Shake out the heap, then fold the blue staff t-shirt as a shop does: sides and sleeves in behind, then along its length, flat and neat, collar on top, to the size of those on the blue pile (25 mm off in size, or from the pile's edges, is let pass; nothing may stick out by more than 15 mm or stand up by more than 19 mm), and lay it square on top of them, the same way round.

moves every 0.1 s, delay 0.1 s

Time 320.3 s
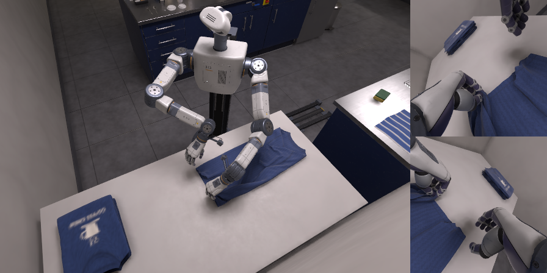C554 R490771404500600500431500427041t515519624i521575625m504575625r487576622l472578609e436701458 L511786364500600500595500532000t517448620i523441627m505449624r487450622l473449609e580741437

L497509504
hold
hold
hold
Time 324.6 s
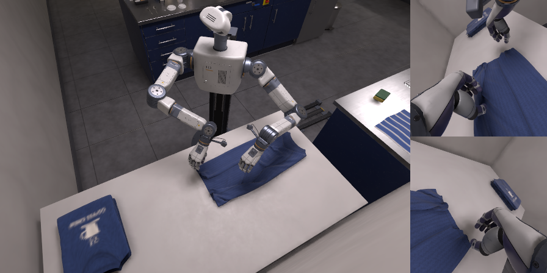C554 R495771396498600497444497417027t515527624i521569625m504570625r487568622l472571609e439701457 L557764395499600500575500567031t514476625i521430625m504430625r487429621l472428609e631741462

R506500490499494501500t500504500m500499500r500499500 L530500524500492499500
R507500489498492501500t500500501i500499500m500497500r500498500l500498500 L529501523501492500500
R508501489498491500500t500503500i500498500m500499500 L527502523501493500500
R508501487498491500500t500499500m500497500r500498500 L527502524501493500500
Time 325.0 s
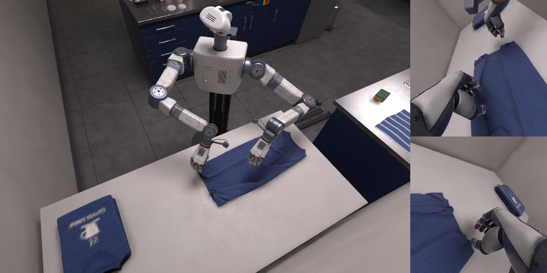C554 R498771392498600496452495413022t515529625i521566625m504567625r487567622l472568609e441701456 L569764405500600500566500575031t514476625i521430625m504430625r487429621l472428609e645733474

R509502486498491500500r500499500 L526503524500493500500
R509501485498491501500t499500500i500501500m499500500r500499500l500498500e507499498 L524503523500492500500
R509502485498491501500t500505499i500498500m500500499r500499500e508499498 L520504522500493500500e514404511
R508501486498492500500t500499500i500501500m501500500 L516503520500495500500e503403504
